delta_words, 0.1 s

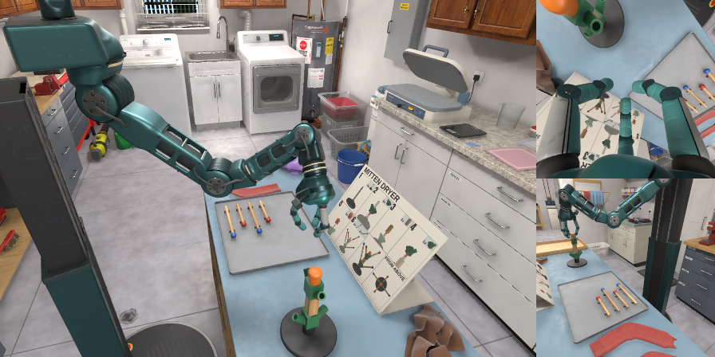R 122 566 686, -2 100 -3, -40 1 92, 29, tips 0 -30 152, 17 10 153, -17 10 153. Base. Camera 834, 0 52 85, 100 -1 0

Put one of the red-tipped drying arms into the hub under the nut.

R left 8 down 24 away 42 tipaway 1 ccw 9 tipleft 1 close 1t500500500i500500500m500500500 B500500500
